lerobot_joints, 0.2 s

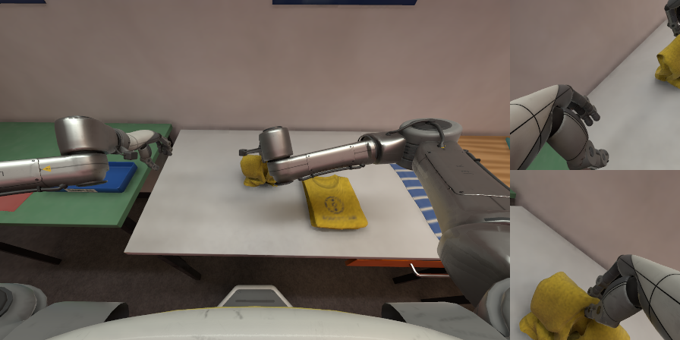R joints 70 41 -85 123 26 -89 103, 600 -34 975, 13 0 -99, 99 0 13, 0, tips 17 39 135, 27 54 136, 8 55 137, -12 52 131. L joints 46 92 -65 138 38 -46 67, 543 322 1023, 8 -2 -100, -96 26 -9, 49, tips 13 -18 134, 25 -83 135, 7 -84 135, -11 -84 132. Torso joints 767. Base. Head 0 50. Camera 132 2 1461, 64 0 -77, 0 -100 0
{"right_j1.pos": 70.0, "right_j2.pos": 40.8, "right_j3.pos": -85.3, "right_j4.pos": 123.5, "right_j5.pos": 26.3, "right_j6.pos": -88.5, "right_j7.pos": 102.6, "right_grip.pos": 0, "right_thumb_x.pos": 16.5, "right_thumb_y.pos": 38.6, "right_thumb_z.pos": 134.9, "right_index_x.pos": 26.5, "right_index_y.pos": 54.2, "right_index_z.pos": 135.6, "right_middle_x.pos": 7.9, "right_middle_y.pos": 55.3, "right_middle_z.pos": 137.3, "right_ring_x.pos": -11.7, "right_ring_y.pos": 51.8, "right_ring_z.pos": 131.1, "left_j1.pos": 46.2, "left_j2.pos": 92.0, "left_j3.pos": -65.2, "left_j4.pos": 137.6, "left_j5.pos": 37.6, "left_j6.pos": -45.9, "left_j7.pos": 66.7, "left_grip.pos": 47, "left_thumb_x.pos": 13.3, "left_thumb_y.pos": -18.4, "left_thumb_z.pos": 134.3, "left_index_x.pos": 24.8, "left_index_y.pos": -83.4, "left_index_z.pos": 135.2, "left_middle_x.pos": 6.5, "left_middle_y.pos": -83.8, "left_middle_z.pos": 135.4, "left_ring_x.pos": -11.2, "left_ring_y.pos": -84.2, "left_ring_z.pos": 131.5, "t1.pos": 766.6, "forward.pos": 0.0, "left.pos": 0.0, "turn_left.pos": 0.0, "pan.pos": 0.1, "tilt.pos": 50.1}

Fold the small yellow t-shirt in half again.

{"right_j1.pos": 67.6, "right_j2.pos": 40.0, "right_j3.pos": -87.8, "right_j4.pos": 125.1, "right_j5.pos": 21.5, "right_j6.pos": -90.3, "right_j7.pos": 104.8, "right_grip.pos": 0, "right_thumb_x.pos": 20.2, "right_thumb_y.pos": 70.6, "right_thumb_z.pos": 121.2, "right_index_x.pos": 21.2, "right_index_y.pos": 38.6, "right_index_z.pos": 128.6, "right_middle_x.pos": 5.7, "right_middle_y.pos": 42.7, "right_middle_z.pos": 130.7, "right_ring_x.pos": -11.7, "right_ring_y.pos": 51.6, "right_ring_z.pos": 131.3, "left_j1.pos": 46.1, "left_j2.pos": 91.9, "left_j3.pos": -65.2, "left_j4.pos": 137.6, "left_j5.pos": 37.4, "left_j6.pos": -45.9, "left_j7.pos": 66.8, "left_grip.pos": 47, "left_thumb_x.pos": 13.5, "left_thumb_y.pos": -18.5, "left_thumb_z.pos": 134.3, "left_index_x.pos": 24.8, "left_index_y.pos": -82.7, "left_index_z.pos": 135.2, "left_middle_x.pos": 6.5, "left_middle_y.pos": -83.4, "left_middle_z.pos": 135.3, "left_ring_x.pos": -11.2, "left_ring_y.pos": -84.3, "left_ring_z.pos": 131.5, "t1.pos": 767.2, "forward.pos": 0.0, "left.pos": 0.0, "turn_left.pos": 0.0, "pan.pos": 0.1, "tilt.pos": 50.1}
